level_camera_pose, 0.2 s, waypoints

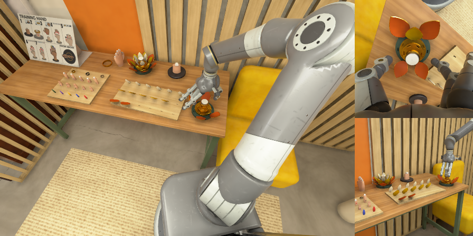R 146 663 568, 0 100 0, -96 0 -28, 100, tips 0 -67 176, 30 125 157, 0 56 178, -30 124 158. Base. Head -10 56. Camera 771, 0 83 56, 100 0 0
R537666392500600500404500472100t500500500i500500500m500500500r500500500 B500500500 E500500

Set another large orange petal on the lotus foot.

R534662392500600500403500478082t500508500m500488500r500502499 E499500
